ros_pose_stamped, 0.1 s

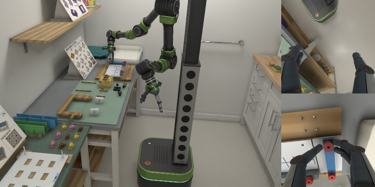R 562 -461 78, 0 -4 -100, 3 -100 4, 27, tips 0 -23 146, 12 21 147, -12 22 147. L 138 486 168, 0 -6 -100, -78 62 -3, 126, tips 0 75 145, 12 -74 147, -12 -74 147. Base. Camera 105 1854 949, 6 -89 -46, -100 -9 3
right_pose: {position: {x: 0.5616, y: -0.4610, z: 0.0781}, orientation: {x: 1.000, y: 0.014, z: -0.001, w: 0.021}}
right_gripper: {position: 0.0273}
right_thumb: {thumb_x: 0.0000, thumb_y: -0.0230, thumb_z: 0.1458}
right_index: {index_x: 0.0115, index_y: 0.0208, index_z: 0.1469}
right_middle: {middle_x: -0.0115, middle_y: 0.0220, middle_z: 0.1466}
left_pose: {position: {x: 0.1376, y: 0.4863, z: 0.1680}, orientation: {x: 0.434, y: -0.900, z: 0.026, w: 0.014}}
left_gripper: {position: 0.1261}
left_thumb: {thumb_x: 0.0000, thumb_y: 0.0752, thumb_z: 0.1454}
left_index: {index_x: 0.0115, index_y: -0.0741, index_z: 0.1465}
left_middle: {middle_x: -0.0115, middle_y: -0.0741, middle_z: 0.1465}
base: {forward: 0.0000, left: 0.0000, turn_left: 0.000}

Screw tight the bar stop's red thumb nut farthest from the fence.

right_pose: {position: {x: 0.5613, y: -0.4613, z: 0.0781}, orientation: {x: 1.000, y: 0.017, z: -0.001, w: 0.020}}
right_gripper: {position: 0.0168}
right_thumb: {thumb_x: 0.0000, thumb_y: -0.0170, thumb_z: 0.1458}
right_index: {index_x: 0.0115, index_y: 0.0148, index_z: 0.1469}
right_middle: {middle_x: -0.0115, middle_y: 0.0170, middle_z: 0.1466}
left_pose: {position: {x: 0.1371, y: 0.4864, z: 0.1681}, orientation: {x: 0.434, y: -0.900, z: 0.026, w: 0.014}}
base: {forward: 0.0002, left: 0.0000, turn_left: 0.000}
